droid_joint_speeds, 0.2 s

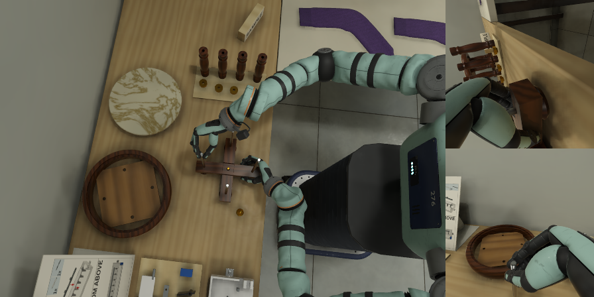R joints 51 32 -30 94 59 -69 92, 609 -51 979, 11 70 -71, 99 -17 -1, 2, tips 13 30 104, 18 44 105, 3 46 105. L joints 65 30 -92 100 4 -51 37, 477 -52 806, 79 0 -62, 0 100 0, 30, tips 13 -17 105, 17 -59 105, 3 -60 105. Torso joints 254. Base. Camera 543 150 1841, 1 -25 -97, -99 -11 2

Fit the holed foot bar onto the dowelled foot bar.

[-0.02, 0.00, 0.00, 0.00, -0.02, 0.02, -0.01, 1.00, 0.000, 0.000, 0.000, 0.000, 0.000, 0.000, 0.000, 0.000, 0.000, -0.01, -0.01, 0.00, -0.01, -0.02, 0.01, 0.00, 0.81, -0.001, 0.016, 0.009, 0.001, -0.010, 0.005, 0.003, -0.005, 0.000, 0.000, 0.000, 0.000, 0.00]
